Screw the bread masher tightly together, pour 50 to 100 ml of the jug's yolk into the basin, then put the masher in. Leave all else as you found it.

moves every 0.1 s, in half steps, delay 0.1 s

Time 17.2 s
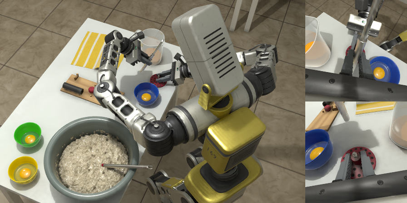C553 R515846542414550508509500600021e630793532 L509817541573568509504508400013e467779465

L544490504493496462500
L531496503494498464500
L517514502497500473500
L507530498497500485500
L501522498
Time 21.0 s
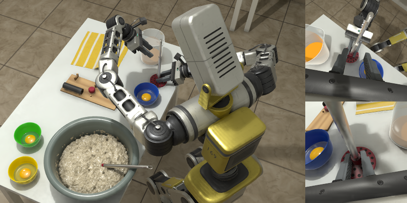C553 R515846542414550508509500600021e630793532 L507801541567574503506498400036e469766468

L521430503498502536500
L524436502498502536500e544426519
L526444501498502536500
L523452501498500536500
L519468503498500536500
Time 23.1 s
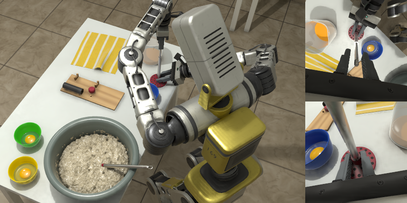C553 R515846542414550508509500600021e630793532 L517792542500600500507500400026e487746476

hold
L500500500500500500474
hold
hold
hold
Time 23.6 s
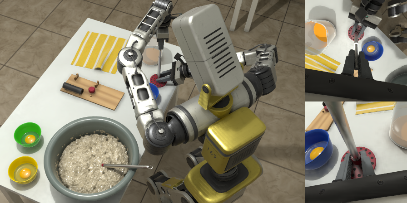C553 R515846542414550508509500600021e630793532 L517794542500600500507500400009e487747476

L500500500500508500500
L500500500500546500500e501494498
L500500500500586500500
L500500500500604500500
L500500500500606500500
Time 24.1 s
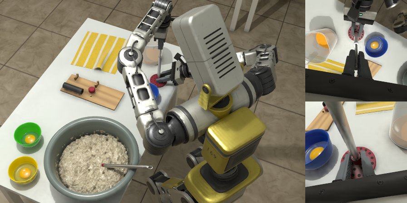C553 R515846542414550508509500600021e630793532 L517794542500600500473500404008e487747476

L500500500500608500500e500500500
L500500500500608500500
L500500500500608500500
L500500500501608498500
L500500500501608498500e499500502
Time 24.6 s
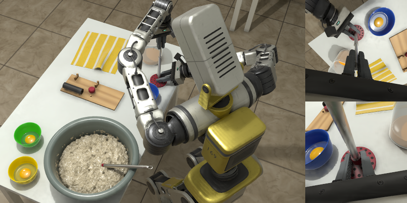C553 R515846542414550508509500600021e630793532 L517794542500600500404500472008e487748477

L500500500501606498500
L502500501501606498500
L502500501501608498500
L502500501501608498500e500498500
L500500500501608498500
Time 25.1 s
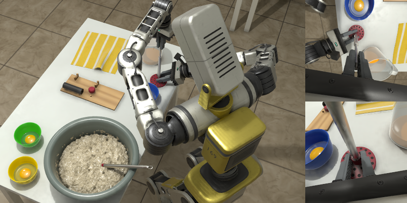C553 R515846542414550508509500600021e630793532 L517794542500600500426500567008e487749477

L500500500501608498500
L500500500500608500500
L502500501500608500500
L500500500501608498500e497498500
L500500500501606498500
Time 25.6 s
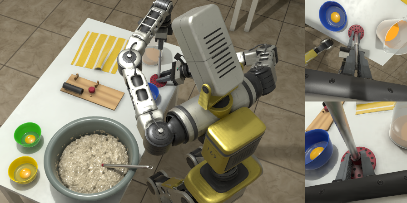C553 R515846542414550508509500600021e630793532 L517794542499600500508500600008e487750477

L500500500500606500500
L500500500500608500500
L500500500500608500500e500498500
L500500500500608500500
L500500500500600500500
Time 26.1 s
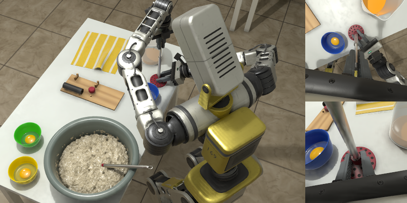C553 R515846542414550508509500600021e630793532 L517794542500600500589500546008e487750477

L500500500500562500500
L500500500500522500500
hold
hold
L500500500500500500515
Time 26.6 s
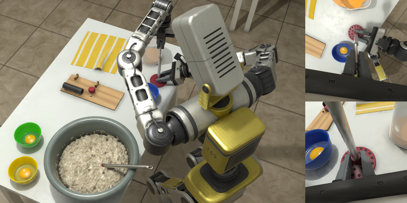C553 R515846542414550508509500600021e630793532 L517794542500600500599500489008e487750477

hold
hold
hold
L500500500500492500500
L500500500500458500500
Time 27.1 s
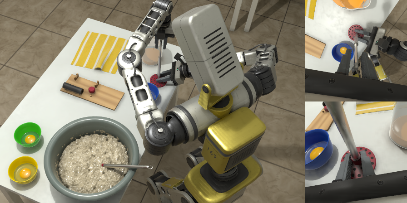C553 R515846542414550508509500600021e630793532 L517794542500600500599500489023e487750477

L500500500500420500500e502494501
L500500500500402500500
L500498500500400500500
L500500500500400500500
L500500500500400500500e500494500
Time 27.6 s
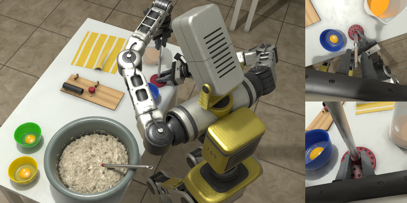C553 R515846542414550508509500600021e630793532 L517794542500600500578500563023e487750477

L500500500500400500500
L500500500500400500500
L500500500500400500500
L500500500498400499500e501494498
L500500500498398499500
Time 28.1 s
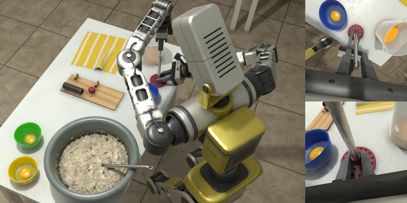C553 R515846542414550508509500600021e630793532 L517794542500600500495500600023e487750477

L500498500500398500500
L501500498500400500500
L498500499499400502500
L500500500499400502500e504492501
L500500500500400500500
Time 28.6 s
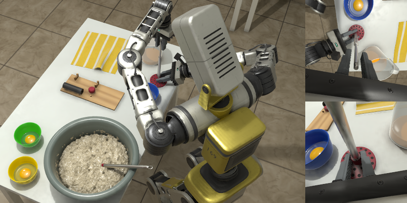C553 R515846542414550508509500600021e630793532 L517794542500600500415500553023e487749477

L500500500500400500500
L500500500500400500500
L500500500500400500500e500496500
L500500500500398500500
L500500500500398500500
